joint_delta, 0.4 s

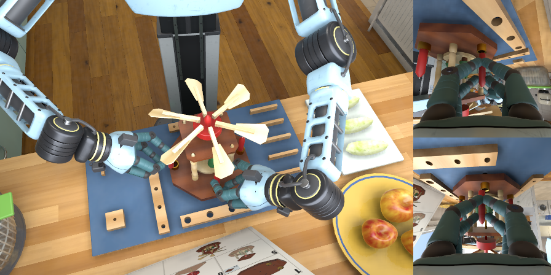R joints 55 51 -66 98 -68 63 24, 462 -83 97, -9 75 -65, -99 -12 0, 0, tips 19 -4 131, 19 7 131, -19 12 131, -19 -13 131. L joints 66 13 -57 40 -77 99 -10, 529 50 94, -42 -63 -66, 84 -55 -1, 0, tips 19 5 130, 19 -6 130, -19 -12 131, -19 13 131. Torso joints 783. Base. Camera 792 -5 738, -51 4 -86, 8 100 0

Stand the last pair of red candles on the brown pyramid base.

R493500497515496488509500t500506497i500491496m500489496r500511496 Lt500494497i500510495m500512495r500488495 B500500500
